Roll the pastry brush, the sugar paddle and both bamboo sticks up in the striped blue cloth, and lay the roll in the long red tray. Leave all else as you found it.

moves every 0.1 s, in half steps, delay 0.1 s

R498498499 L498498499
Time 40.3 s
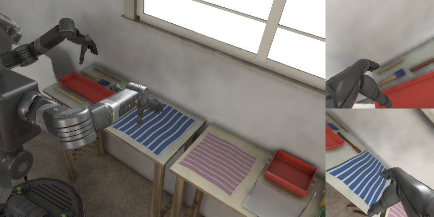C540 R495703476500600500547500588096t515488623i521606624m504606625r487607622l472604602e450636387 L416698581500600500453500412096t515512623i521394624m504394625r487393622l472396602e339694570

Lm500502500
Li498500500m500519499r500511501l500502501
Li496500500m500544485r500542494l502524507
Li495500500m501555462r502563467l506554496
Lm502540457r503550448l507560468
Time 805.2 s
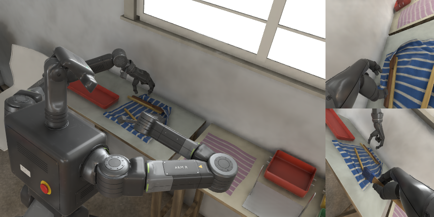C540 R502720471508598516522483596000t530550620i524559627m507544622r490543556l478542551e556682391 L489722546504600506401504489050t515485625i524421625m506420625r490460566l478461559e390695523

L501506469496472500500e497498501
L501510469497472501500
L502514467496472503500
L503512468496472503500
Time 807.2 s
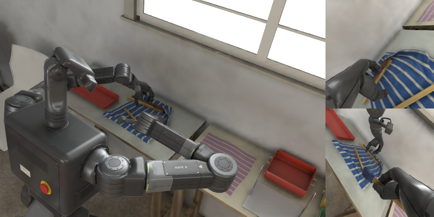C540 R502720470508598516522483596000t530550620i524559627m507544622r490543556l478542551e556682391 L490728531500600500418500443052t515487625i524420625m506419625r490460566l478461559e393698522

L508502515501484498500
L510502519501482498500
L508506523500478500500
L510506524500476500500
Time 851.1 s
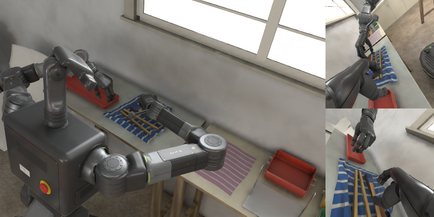C540 R492723510495591540467461586042t515518624i523575625m506575625r490540566l479539560e551676408 L444721525511599502413509548042t515482624i524425625m507425625r490459565l478460559e348693515

R502500449484468483500 L518510478514506496500
R505506448484468483500 L518510478511504497500
R505510448483470484500 L517512480506504497500
R504516450483472484500e492458494 L517516482
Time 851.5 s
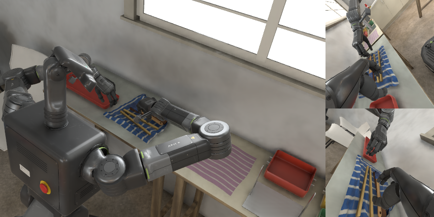C540 R494723500499595531445474579042t515518624i523575625m506575625r490540566l479539560e550658406 L448723522513599510415506552042t515482624i524425625m507425625r490459566l479461559e349695515

R503518452482474486500e500490491 L516520483
R500520457486476488500 L515518485
R500512466490480490500 L511512488
R499514472492484494500 L506512489
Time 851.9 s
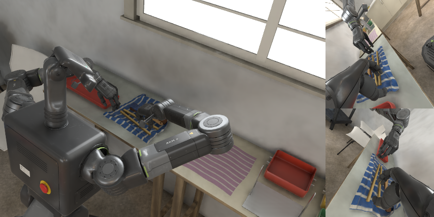C540 R495726491504598521430488570042t515518624i523575625m506575625r490540566l479539560e550653404 L451727519514598511415506553042t515482624i524425625m507425625r490459566l479461559e351697516

R499506484496490495500 L504506493
R500502491496496498500
hold
hold
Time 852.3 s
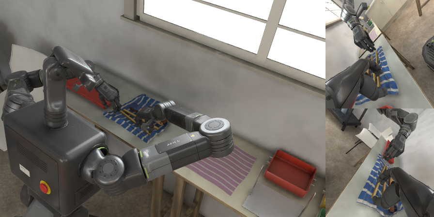C540 R495728487506598518424493565042t515518624i523575625m506575625r490540566l479539560e551655403 L452729518514598511415506553042t515482624i524425625m507425625r490459566l479461559e352698516

hold
hold
R499504497 L500504500499500502500
R499512497497500501500 L500510500498498504500
R499522497494500503500 L500520500495498504500
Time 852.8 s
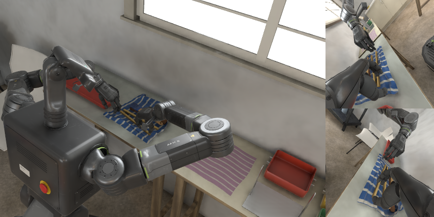C540 R495729487506598517424493565042t515518624i523575625m506575625r490540566l479539560e551655403 L452729518513598511415506553042t515482624i524425625m507425625r490459566l479461559e352698516

R497528496491500504500 L502526501494498506500
R497532496491500504500 L502530501494500508500
R497532496491500504500 L503530499494500508500
R497524496494500503500 L500524500494500506500
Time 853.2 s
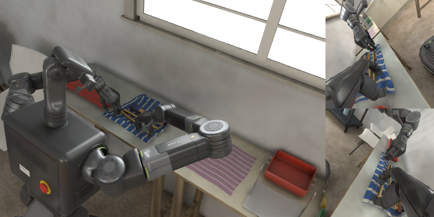C540 R494735486503599511425495566042t515518624i523575625m506575625r490540566l479539560e551659405 L452735518509599507414504552042t515482624i524425625m507425625r490459566l479461559e354700516

R497516496496500503500 L501516498495500504500
hold
hold
L498498499
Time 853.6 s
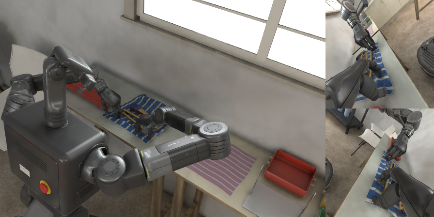C540 R494738486501600508425496566042t515518624i523575625m506575625r490540566l479539560e551662407 L452738518506600504414503551042t515482624i524425625m507425625r490459566l479461559e355701516

R501498498
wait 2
L501500498
R499502497 L501502498
R499504497 L501504498
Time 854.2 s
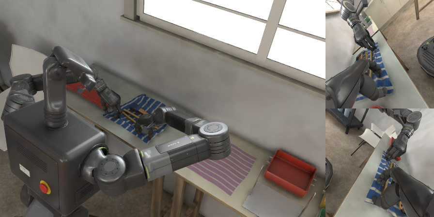C540 R494738486502600508425496566042t515518624i523575625m506575625r490540566l479539560e551662407 L452739518506600504414503551042t515482624i524425625m507425625r490459566l479461559e355701516

R499506497 L501504498
R501506498 L501506498
L501506498
hold
